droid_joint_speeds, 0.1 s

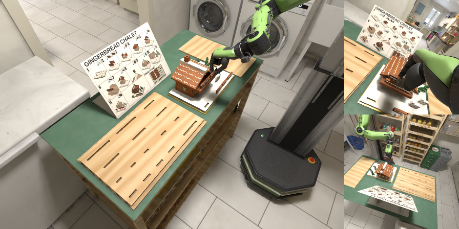R joints -12 48 113 -101 104, 365 -496 205, 12 -17 -98, -3 -99 17, 0, tips 17 37 124, 17 55 126, 6 45 62, -10 43 56. Torso joints 912. Base. Camera 1078 -210 836, -50 -37 -78, -58 81 -1

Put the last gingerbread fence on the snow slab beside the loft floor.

[0.23, -0.15, -0.04, -0.12, -0.33, 1.00, 0.000, 0.000, 0.000, 0.000, 0.000, 0.000, 0.000, 0.000, 0.000, 0.000, 0.000, 0.000, 0.000, 0.000, 0.000, 0.00]
